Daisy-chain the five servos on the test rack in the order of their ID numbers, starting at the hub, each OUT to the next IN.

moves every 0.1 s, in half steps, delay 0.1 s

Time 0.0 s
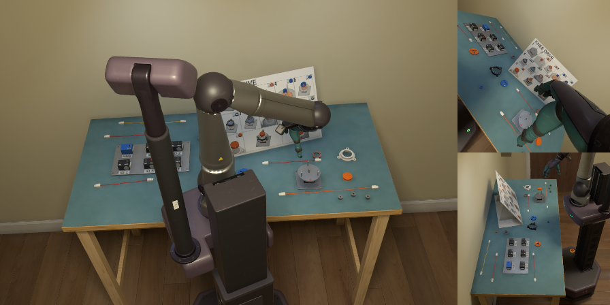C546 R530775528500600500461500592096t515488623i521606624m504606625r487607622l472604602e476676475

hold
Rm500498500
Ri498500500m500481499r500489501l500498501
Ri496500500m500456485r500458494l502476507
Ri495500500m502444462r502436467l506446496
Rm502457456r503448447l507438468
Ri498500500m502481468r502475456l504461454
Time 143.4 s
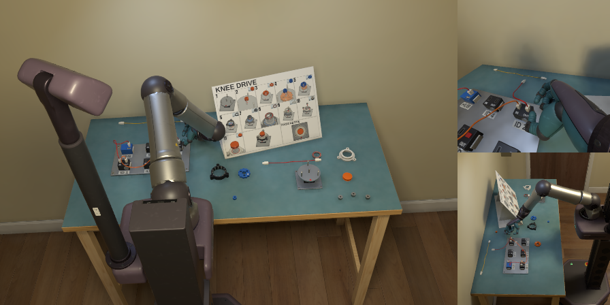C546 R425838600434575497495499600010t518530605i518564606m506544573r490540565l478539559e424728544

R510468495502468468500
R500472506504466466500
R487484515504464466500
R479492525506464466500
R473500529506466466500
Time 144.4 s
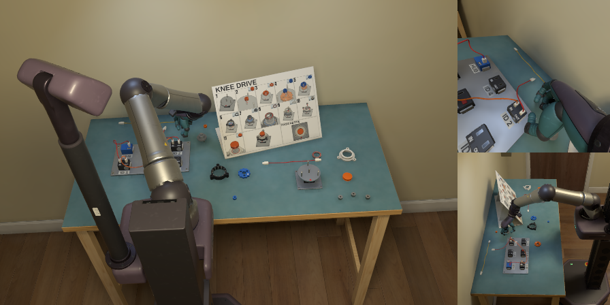C546 R423833605482597483449506586013t518527606i518567607m506544574r490540566l478539559e409726538

R473506529515466471500
R473508529517464473500
R473508527519464473500
R475506527521464475500
R475506527521464475500
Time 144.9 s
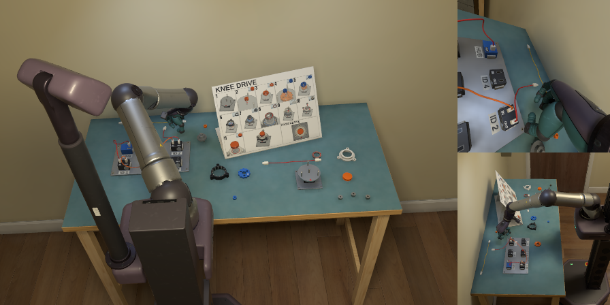C546 R418836612507600493431510571013t518527606i518567607m506544574r490540566l478539559e401730537

R475508527523464477500
R473508527523464477500
R475508527525464479500e474518493
R473508527525464479500
R475508527527464481500
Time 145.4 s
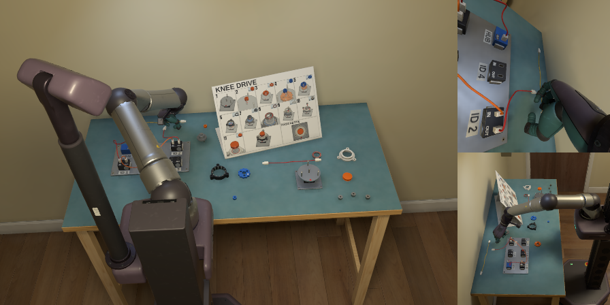C546 R413837619523597512416513553013t518527606i518567607m506544574r490540566l478539559e396733535

R475508527527464481500
R475508527527464483500
R475510525529464485500
R477512525529464487500
R477512525529464487500
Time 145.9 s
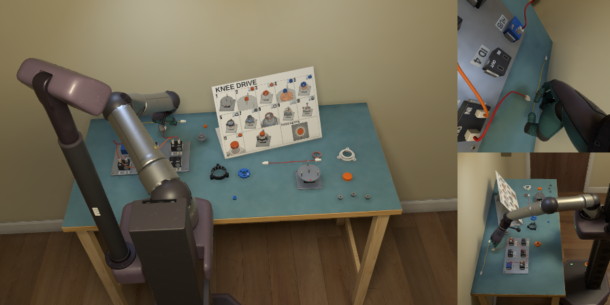C546 R408839625529589535408517534013t518527606i518567607m506544574r490540566l478539559e393736534

R479514525529464489500
R479518523528466491500
R483522519524470493500
R489522513520476495500
R494520508514482497500
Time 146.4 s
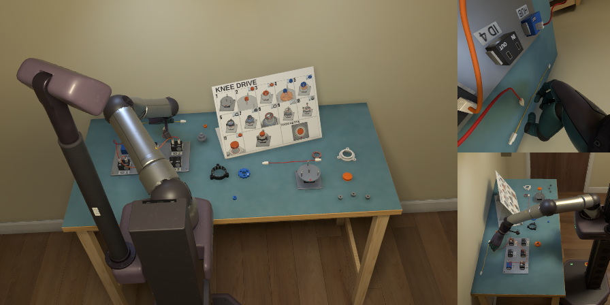C546 R402842632523576560403520512013t518527606i518567607m506544574r490540566l478539559e393740536

R498516502510488499500
hold
R502504496
hold
hold
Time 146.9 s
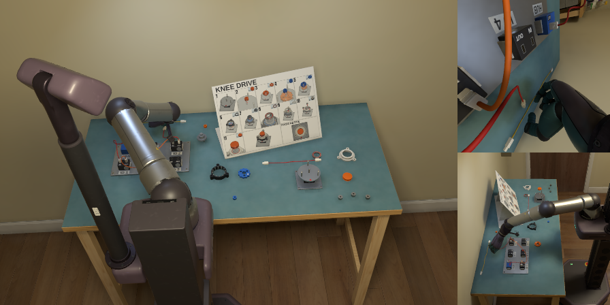C546 R401845634519571568402521505013t518527606i518567607m506544574r490540566l478539559e394744537

hold
R502506500496500500500
R502512500494500500500
R502520500492500500500
R502520500490500501500
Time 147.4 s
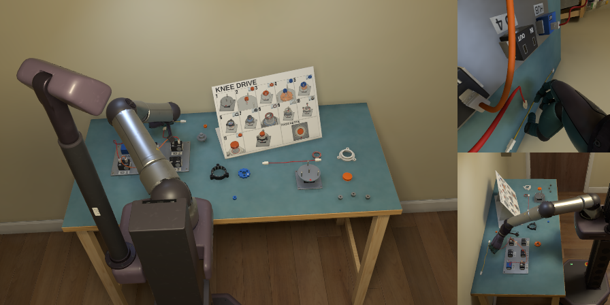C546 R401847634519573566402521504013t518527606i518567607m506544574r490540566l478539559e394744538

R502520500490498501500
R502520498490498501500
R500518498
R500514498
R502510498
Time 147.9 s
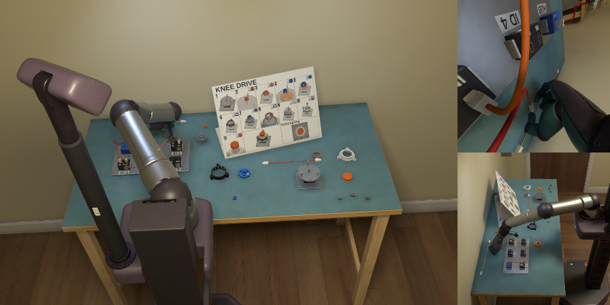C546 R401851634518577561402521502013t518527606i518567607m506544574r490540566l478539559e396748540

hold
hold
Rt500505500i500496501
hold
Ri500496501
Rt500502500i501495500
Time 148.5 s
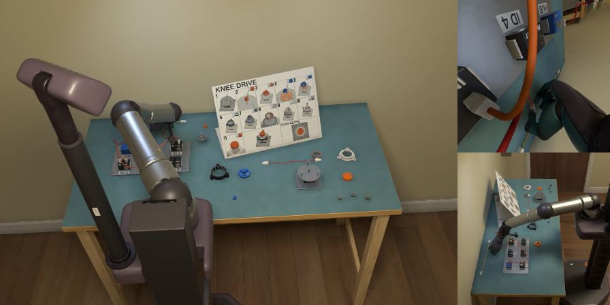C546 R400852634517577561402520502009t518530606i518564607m506544574r490540566l478539559e396749540

Rt500501500
Rt500501500i501495500
Rt500502500i500496501
Rt500503500i500496501
Rt500499500i499500500
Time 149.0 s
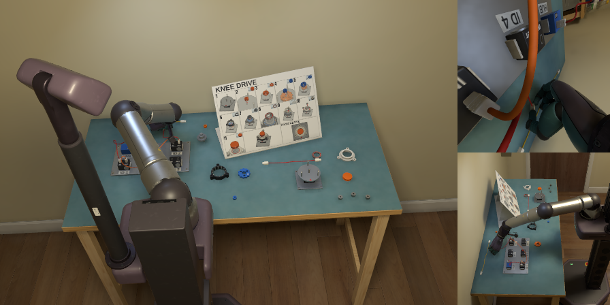C546 R400852634517577561402520502003t517533606i518559608m506544574r490540566l478539559e396749540

Rt501504497i501496497m500500499r500500499l501500499
Rt501510494i502491494m500500497r500500497l501500497
Rt502513493i503488493
Rm500500497r500500497
Rt501513493i501488493m500500497r500500497l501500498
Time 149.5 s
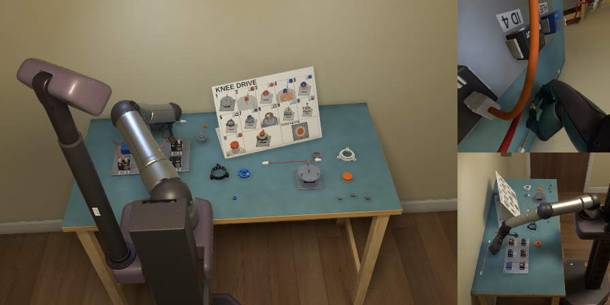C546 R400852634517577561402520502001t518534606i520557607m506544572r490540564l479539557e396749540

Rt501514492i496490494m500500497l501501498
Rt502515492m500500497r500500497l501501498
Rt502514492i502488493m500500497r500500497l500500498
R502500498
Rt501514492m500500497r500501497l500500498
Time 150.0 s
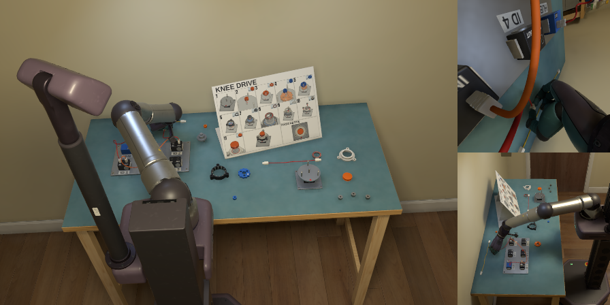C546 R401853634517577561402520502001t518534607i519557607m507544568r490540560l479540554e396749540

hold
hold
Rt500514492m500501498r499501499l500501499
hold
hold
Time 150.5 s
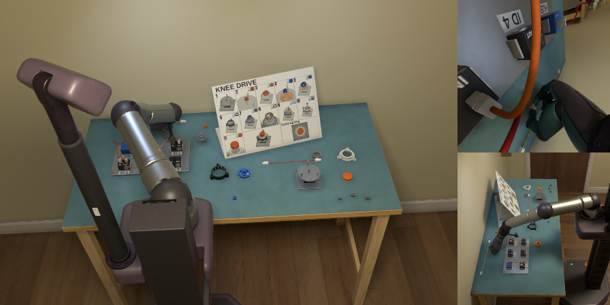C546 R401853634517577561402520502001t518534606i519556607m507544564r490541557l479541552e396749540

Rr500502499l500501499
hold
R502494498
R502488498t500513493i503487492
R502480498
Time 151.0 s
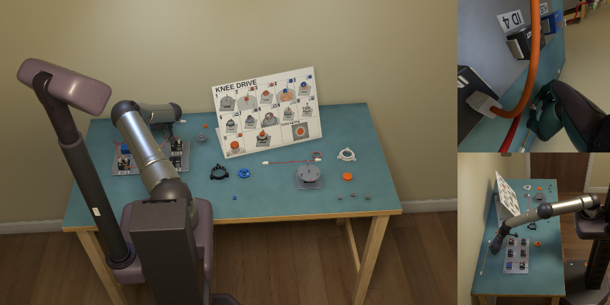C546 R401852634517577561402521502002t517534606i519557607m507545563r490543556l478542551e396749540

R504474496t499510495i502490494
R510468493496506500500t499505497i501494496m500500499
R519462489492512502500
R529458485484522503500
R537460480480530507500
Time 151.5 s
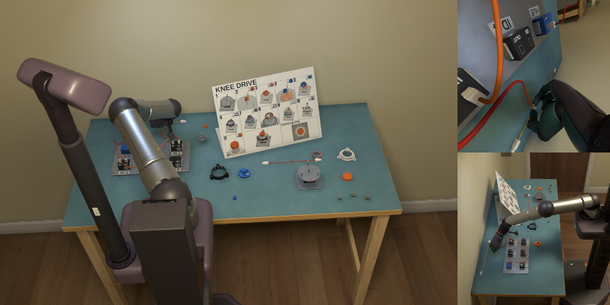C546 R403847633520579558402520505002t516534606i518557607m507545562r490543556l478542551e395745539

R543462478476534509500
R547466476474536509500
R549468474473538511500
R549470474473538513500
R550472470473538513500
